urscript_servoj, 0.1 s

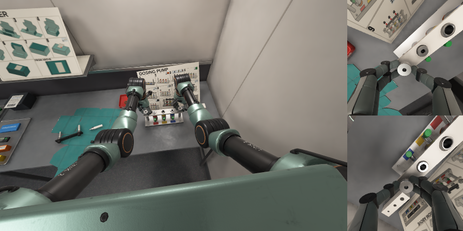R joints 41 -13 47 -10 -88 -36, 612 -113 118, 0 0 -100, 70 71 0, 21, tips 0 -19 145, 12 17 146, -12 21 147. L joints 42 -13 46 -10 -88 55, 612 110 118, 0 1 -100, -70 -71 0, 22, tips 0 20 145, 12 -20 146, -12 -18 146. Torso joints 908. Base. Head -7 57. Camera 124 -8 806, 54 -7 -84, -13 -99 0
servoj([0.7182, -0.2249, 0.8127, -0.1703, -1.5421, -0.6363]) # right
rq_move(213) # right
set_thumb([0.000, -0.019, 0.145]) # right
set_index([0.012, 0.017, 0.146]) # right
set_middle([-0.012, 0.021, 0.147]) # right
servoj([0.7279, -0.2317, 0.7951, -0.1783, -1.5370, 0.9521]) # left
rq_move(211) # left
set_thumb([0.000, 0.020, 0.145]) # left
set_index([0.012, -0.020, 0.146]) # left
set_middle([-0.012, -0.018, 0.146]) # left
set_torso([0.908])
set_base([0.000, 0.000, 0.0000])
set_head([-0.1258, 0.9958])

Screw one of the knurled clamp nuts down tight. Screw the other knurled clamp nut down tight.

servoj([0.7107, -0.2261, 0.8280, -0.1759, -1.5438, -0.1755]) # right
rq_move(243) # right
set_thumb([0.000, -0.009, 0.141]) # right
set_index([0.012, 0.008, 0.143]) # right
set_middle([-0.012, 0.009, 0.143]) # right
servoj([0.7239, -0.2285, 0.8024, -0.1685, -1.5398, 0.4861]) # left
rq_move(242) # left
set_thumb([0.000, 0.012, 0.143]) # left
set_index([0.012, -0.015, 0.145]) # left
set_middle([-0.012, -0.012, 0.144]) # left
set_base([0.000, 0.000, -0.0003])
